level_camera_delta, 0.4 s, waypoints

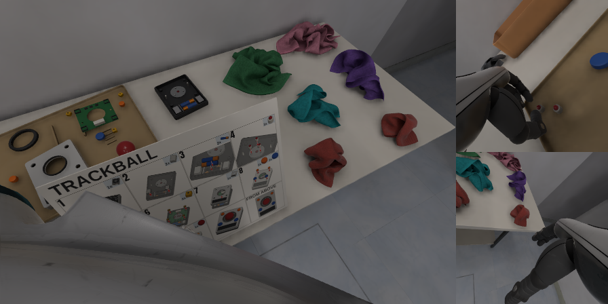R 499 379 104, 0 100 0, 34 0 94, 96, tips 15 -12 123, 21 106 124, 4 106 125. L -571 547 69, -6 100 -3, 90 7 42, 10, tips 17 -29 107, 18 -65 108, 6 -43 74. Base. Head 20 60. Camera 568, 0 87 50, 100 0 0

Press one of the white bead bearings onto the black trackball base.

L498506502500501500499t500500500i500500500m499500500 B500500500 E500500
